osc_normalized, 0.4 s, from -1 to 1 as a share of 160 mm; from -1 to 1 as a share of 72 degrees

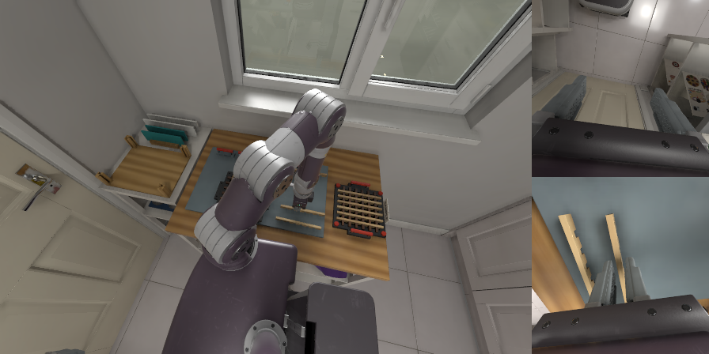R -115 -443 55, 0 1 -100, -3 -100 -1, 18. L 382 157 205, 0 0 -100, 0 100 0, 94. Base. Head -80 58. Camera -49 -70 847, 9 -52 -85, -98 -18 0

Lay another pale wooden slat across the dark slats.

[0.000, 0.000, 0.000, 0.000, 0.001, -0.002, 0.62, 0.000, 0.000, 0.000, 0.000, 0.000, 0.000, -1.00, 0.000, 0.000, 0.000, 0.000, 0.000]
